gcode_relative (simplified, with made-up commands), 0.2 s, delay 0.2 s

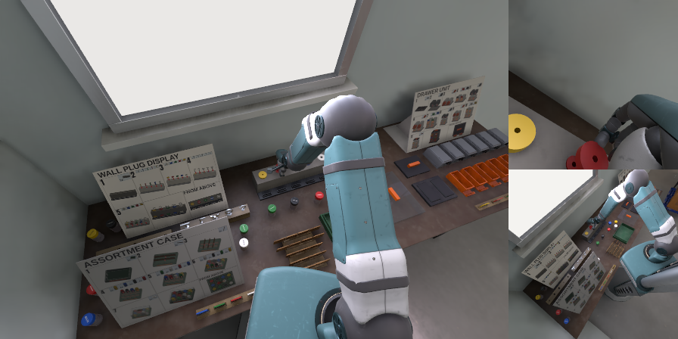R 595 204 107, 1 1 -100, 95 32 1, 17, tips 17 24 106, 17 68 107, 7 45 65. Base. Camera 11 189 910, 56 12 -82, 21 -98 0

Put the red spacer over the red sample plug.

G91 G1 X0.5 Y3.2 Z-12.1 A-0.5 B-0.1 C0.5 S13.2
